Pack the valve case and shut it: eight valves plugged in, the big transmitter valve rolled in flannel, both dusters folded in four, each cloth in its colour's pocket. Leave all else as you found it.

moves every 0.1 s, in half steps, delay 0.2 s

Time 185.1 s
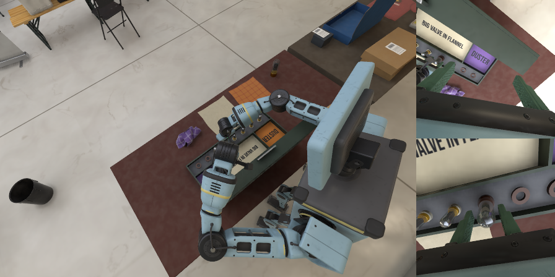C563 R502790390501600500421501439046e573710408 L502711316500600500447500415110e487690249

R544426493
R577448491
R591472502500502500500
R594484519500504500500
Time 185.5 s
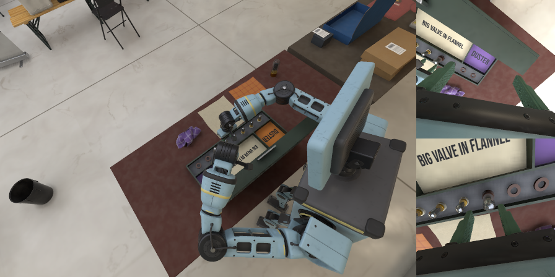C563 R506773389500600500421500439046e577698414 L502711316500600500447500415110e487689248

R593492535500506500500
R592496544498506498500
R587498550498506498500e586490543
R584500551500508498500e587490538
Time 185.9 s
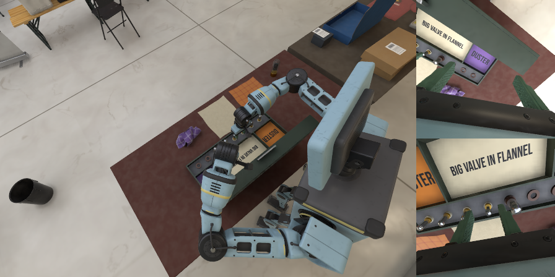C563 R526769392499600501419500441046e593693426 L502711316500600500447500415110e487690248

R584498553500508500500e590494532
R588500556500506498500
R585498558500506498500
R586500556500506500500
